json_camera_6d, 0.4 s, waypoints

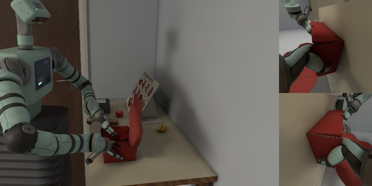R -82 287 1073, 69 66 30, -6 -36 93, 20, tips 13 22 104, 17 55 106, 4 55 105. L -132 220 1271, 69 65 31, -26 -18 95, 21, tips 13 -28 102, 17 -61 105, 3 -61 104. Base. Camera 610, 3 -96 -28
{"right": {"position": [-0.082, 0.287, 1.073], "rotation": [-0.723, 0.659, 0.208, -0.060, -0.359, 0.931], "gripper": 0.020, "thumb": [0.013, 0.022, 0.104], "index": [0.017, 0.055, 0.106], "middle": [0.004, 0.055, 0.105]}, "left": {"position": [-0.132, 0.220, 1.271], "rotation": [-0.672, 0.739, -0.041, -0.259, -0.183, 0.948], "gripper": 0.021, "thumb": [0.013, -0.028, 0.102], "index": [0.017, -0.061, 0.105], "middle": [0.003, -0.061, 0.104]}, "base": [0.000, 0.000, 0.000]}

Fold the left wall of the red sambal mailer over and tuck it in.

{"right": {"position": [-0.081, 0.287, 1.073], "rotation": [-0.722, 0.660, 0.209, -0.059, -0.359, 0.932], "gripper": 0.021, "thumb": [0.013, 0.023, 0.104], "index": [0.017, 0.055, 0.106], "middle": [0.004, 0.055, 0.105]}, "left": {"position": [-0.134, 0.225, 1.276], "rotation": [-0.685, 0.728, -0.030, -0.253, -0.199, 0.947], "gripper": 0.000, "thumb": [0.015, -0.043, 0.098], "index": [0.017, -0.042, 0.100], "middle": [0.003, -0.052, 0.103]}, "base": [0.000, 0.000, 0.000]}
